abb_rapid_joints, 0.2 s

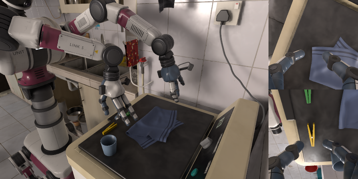R joints 113 -7 52 63 -54 -74 55, 574 27 71, 0 -12 -99, 100 1 0, 35, tips 0 -27 145, 23 101 131, 0 25 147, -23 101 131. L joints 121 -2 -7 59 2 -43 107, 733 281 84, 30 10 -95, 33 -95 0, 33, tips 0 27 145, 23 -100 131, 0 -24 147, -23 -100 131. Torso joints 252. Camera 988 -352 459, -55 70 -46, 80 60 -3
T_ROB_R: MoveAbsJ [113.3,-7.0,52.2,62.9,-54.0,-73.8,55.2], vmax, fine, tool0;
T_ROB_R: g_MoveTo 35.2;
T_ROB_R: Set_thumb [0.0,-27.5,144.9];
T_ROB_R: Set_index [23.0,100.9,130.7];
T_ROB_R: Set_middle [0.0,25.4,146.6];
T_ROB_R: Set_ring [-23.0,100.9,130.7];
T_ROB_L: MoveAbsJ [120.8,-1.9,-6.8,58.8,1.9,-42.9,107.3], vmax, fine, tool0;
T_ROB_L: g_MoveTo 33.2;
T_ROB_L: Set_thumb [0.0,26.5,144.7];
T_ROB_L: Set_index [23.0,-100.5,131.1];
T_ROB_L: Set_middle [0.0,-24.3,146.6];
T_ROB_L: Set_ring [-23.0,-100.5,131.1];
Set_torso [251.8];

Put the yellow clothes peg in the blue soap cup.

T_ROB_R: MoveAbsJ [118.2,-6.2,53.3,64.7,-52.5,-75.4,56.0], vmax, fine, tool0;
T_ROB_R: Set_thumb [0.0,-27.2,145.1];
T_ROB_R: Set_index [23.0,103.2,128.5];
T_ROB_R: Set_middle [0.0,25.7,146.7];
T_ROB_R: Set_ring [-23.0,103.2,128.5];
T_ROB_L: MoveAbsJ [126.3,-2.0,-6.8,61.2,1.9,-44.4,107.0], vmax, fine, tool0;
T_ROB_L: Set_thumb [0.0,26.4,144.9];
T_ROB_L: Set_index [23.0,-103.5,128.1];
T_ROB_L: Set_middle [0.0,-24.6,146.7];
T_ROB_L: Set_ring [-23.0,-103.5,128.1];
Set_torso [226.0];
